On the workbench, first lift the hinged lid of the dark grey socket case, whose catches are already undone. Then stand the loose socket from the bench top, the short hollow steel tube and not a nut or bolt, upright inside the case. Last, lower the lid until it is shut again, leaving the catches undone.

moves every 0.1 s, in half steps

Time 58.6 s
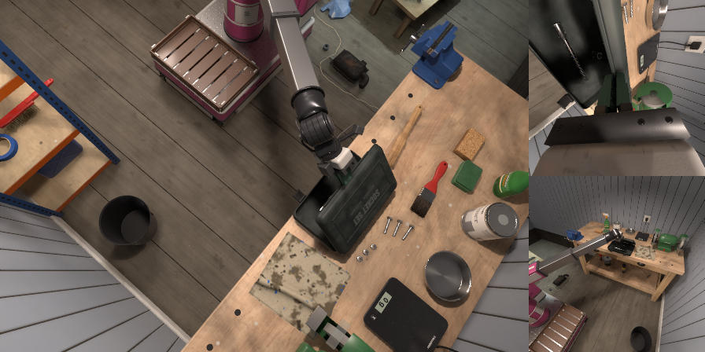C574 R579729311558566452550425457005e547702359

R480524515488500485500
R480526515487500483500
R482526515487500483500
R482528515487502483500
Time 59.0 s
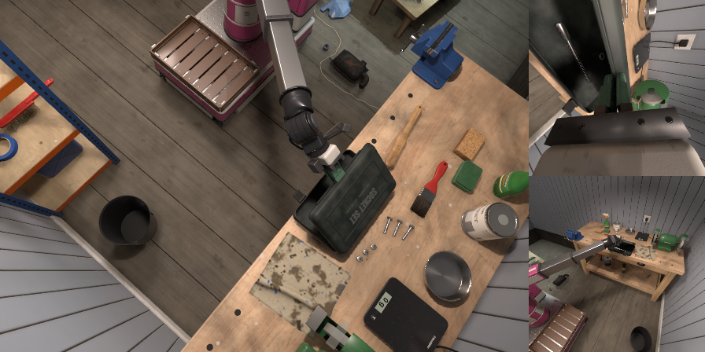C574 R576734314564556447542417464005e541713365

R483528513487502483500
R484528511487500483500
R485530512487500483500
R488530511487500483500
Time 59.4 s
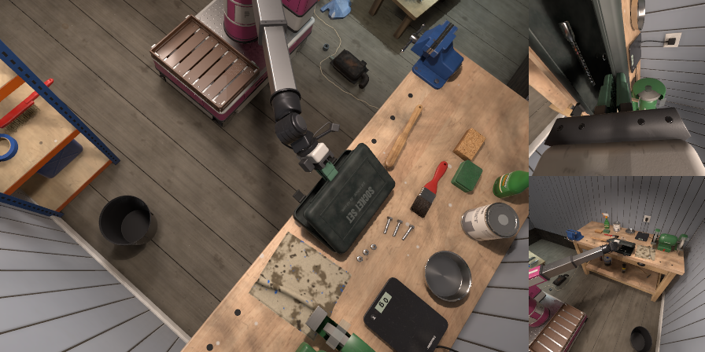C574 R573741317570541441531409474005e536724370

R488532511487500483500
R488532511487500483500
R491532509487500483500
R491528508490500486500
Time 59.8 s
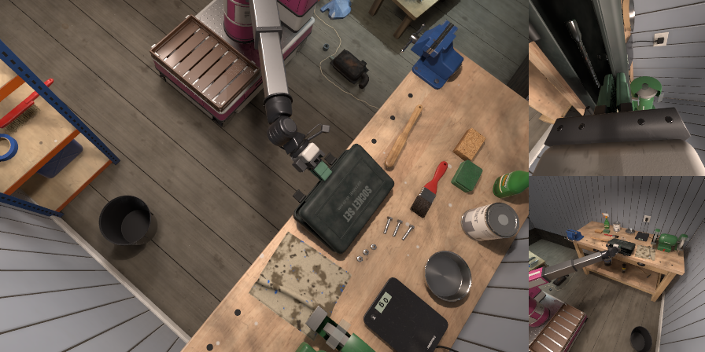C574 R571748318574526438520403483005e533737374

R494522506491500489500
R494516504492500491500
R495512503496500492500
hold
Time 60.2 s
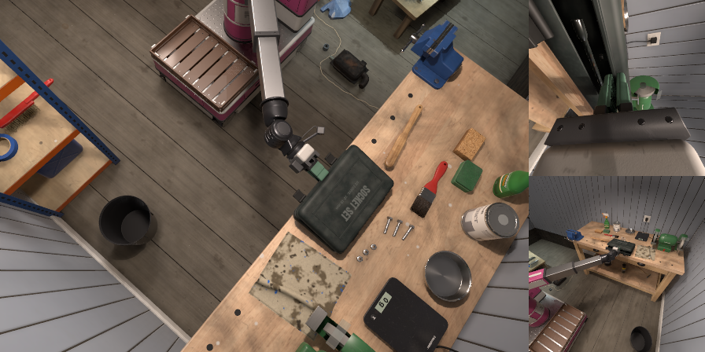C574 R571752319575517436513402489005e531745375

R497498501501500498500
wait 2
R497498501
R497502501499500497500
R497506501497500495500
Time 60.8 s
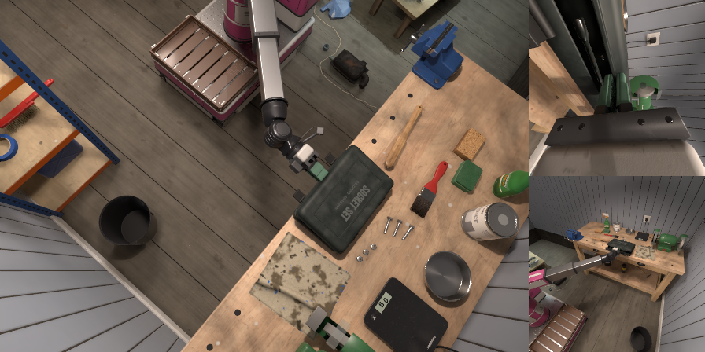C574 R570753319575516436512401489005e531746375

R497508501496500494500
R497508501497500495500
R497508501497500495500
R497508501497500495500
